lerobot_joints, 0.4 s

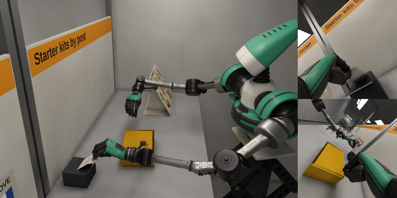R joints 57 48 -34 64 112 -79 -73, 578 -284 154, 15 35 -92, 27 89 38, 0, tips 15 44 123, 22 51 125, 4 49 124, -12 51 121, -28 53 109. L joints 62 22 -68 61 -61 -23 121, 763 69 145, 81 -22 -54, -52 14 -84, 0, tips 15 -41 123, 21 -51 125, 4 -51 125, -12 -45 120, -28 -49 109. Torso joints 297. Base. Camera 648 1073 809, -10 -92 -38, -99 11 0
{"right_j1.pos": 56.5, "right_j2.pos": 48.4, "right_j3.pos": -34.2, "right_j4.pos": 64.2, "right_j5.pos": 112.4, "right_j6.pos": -78.9, "right_j7.pos": -73.5, "right_grip.pos": 0, "right_thumb_x.pos": 14.8, "right_thumb_y.pos": 44.3, "right_thumb_z.pos": 123.0, "right_index_x.pos": 22.3, "right_index_y.pos": 50.8, "right_index_z.pos": 125.4, "right_middle_x.pos": 4.0, "right_middle_y.pos": 48.8, "right_middle_z.pos": 124.5, "right_ring_x.pos": -12.3, "right_ring_y.pos": 50.9, "right_ring_z.pos": 121.5, "right_little_x.pos": -27.7, "right_little_y.pos": 52.8, "right_little_z.pos": 109.3, "left_j1.pos": 61.9, "left_j2.pos": 21.8, "left_j3.pos": -67.8, "left_j4.pos": 60.6, "left_j5.pos": -60.7, "left_j6.pos": -22.8, "left_j7.pos": 121.0, "left_grip.pos": 0, "left_thumb_x.pos": 15.1, "left_thumb_y.pos": -40.9, "left_thumb_z.pos": 123.0, "left_index_x.pos": 20.6, "left_index_y.pos": -50.8, "left_index_z.pos": 125.3, "left_middle_x.pos": 4.3, "left_middle_y.pos": -51.2, "left_middle_z.pos": 125.2, "left_ring_x.pos": -11.8, "left_ring_y.pos": -44.8, "left_ring_z.pos": 120.0, "left_little_x.pos": -27.6, "left_little_y.pos": -48.8, "left_little_z.pos": 109.0, "t1.pos": 297.0, "forward.pos": 0.0, "left.pos": 0.0, "turn_left.pos": 0.0}

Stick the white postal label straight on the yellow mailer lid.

{"right_j1.pos": 56.5, "right_j2.pos": 48.3, "right_j3.pos": -34.3, "right_j4.pos": 64.0, "right_j5.pos": 112.3, "right_j6.pos": -78.8, "right_j7.pos": -73.6, "right_grip.pos": 0, "right_thumb_x.pos": 17.0, "right_thumb_y.pos": 60.4, "right_thumb_z.pos": 116.0, "right_index_x.pos": 19.9, "right_index_y.pos": 40.3, "right_index_z.pos": 120.7, "right_middle_x.pos": 4.7, "right_middle_y.pos": 45.0, "right_middle_z.pos": 122.0, "right_ring_x.pos": -12.3, "right_ring_y.pos": 50.6, "right_ring_z.pos": 121.9, "right_little_x.pos": -27.7, "right_little_y.pos": 52.8, "right_little_z.pos": 109.3, "left_j1.pos": 65.4, "left_j2.pos": 25.7, "left_j3.pos": -70.0, "left_j4.pos": 67.3, "left_j5.pos": -46.8, "left_j6.pos": -24.4, "left_j7.pos": 110.6, "left_grip.pos": 0, "left_thumb_x.pos": 18.0, "left_thumb_y.pos": -58.9, "left_thumb_z.pos": 115.2, "left_index_x.pos": 20.2, "left_index_y.pos": -38.7, "left_index_z.pos": 119.6, "left_middle_x.pos": 4.6, "left_middle_y.pos": -45.3, "left_middle_z.pos": 121.8, "left_ring_x.pos": -11.5, "left_ring_y.pos": -44.6, "left_ring_z.pos": 119.9, "left_little_x.pos": -27.6, "left_little_y.pos": -48.7, "left_little_z.pos": 109.0, "t1.pos": 298.0, "forward.pos": 0.1, "left.pos": 0.0, "turn_left.pos": 0.0}
